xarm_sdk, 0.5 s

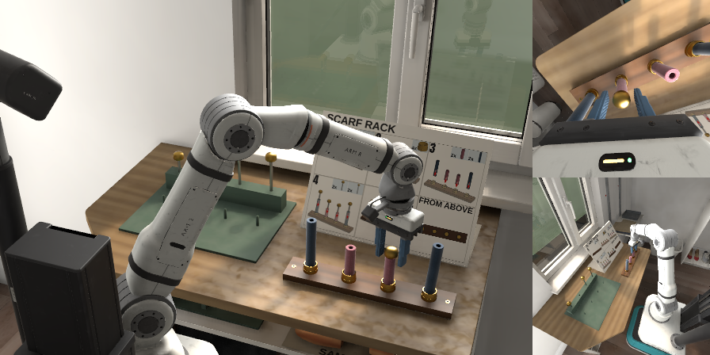R 395 -417 111, -1 0 -100, 36 93 0, 45. Base. Camera -860 -609 1038, 81 31 -51, 35 -94 -1
arm.set_servo_cartesian([395.4, -416.9, 110.6, -180.0, -0.8, 158.6])
arm.set_gripper_position(350)
base.move(0.0, 0.0, 0.0)

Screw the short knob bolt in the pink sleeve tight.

arm.set_servo_cartesian([395.5, -417.0, 111.2, -180.0, -0.8, 158.6])
arm.set_gripper_position(241)
